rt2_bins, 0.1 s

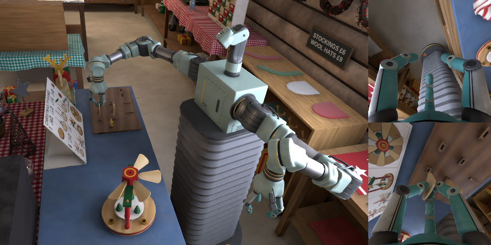R 458 -534 125, 0 0 -100, -98 20 0, 0, tips 0 -10 146, 5 4 146, -6 4 145. L 223 494 310, 1 -1 -100, 99 -11 1, 55, tips 0 36 147, 31 -18 147, -30 -18 147. Base. Camera 798 874 1066, -44 -68 -59, -87 48 10

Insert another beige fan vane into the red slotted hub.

0 128 128 128 128 128 128 247 128 128 128 128 128 128 128 128 128 128 128 128 128 128 128 157 128 128 128 128 128 128 128 128 128 128 128 128
